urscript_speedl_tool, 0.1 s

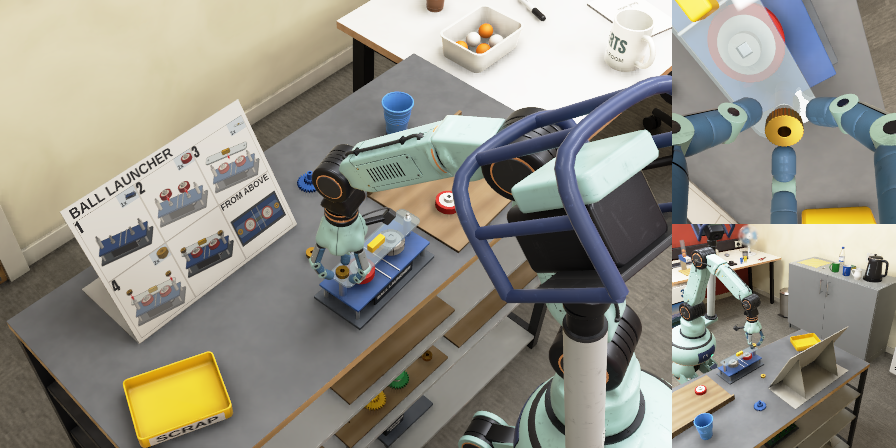R -10 1245 1000, 0 100 -1, -20 -1 -98, 34, tips 0 -25 147, 22 12 146, -21 12 146. Base. Camera 1367, -1 75 67, 100 2 0

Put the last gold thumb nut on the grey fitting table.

speedl(in_tool([0.000, 0.000, 0.000, 0.00, 0.03, 2.26]), a=5)
rq_move(195)
set_thumb([0.000, 0.000, 0.000])
set_index([0.000, 0.000, 0.000])
set_middle([0.000, 0.000, 0.000])
set_base([0.000, 0.000, 0.00])
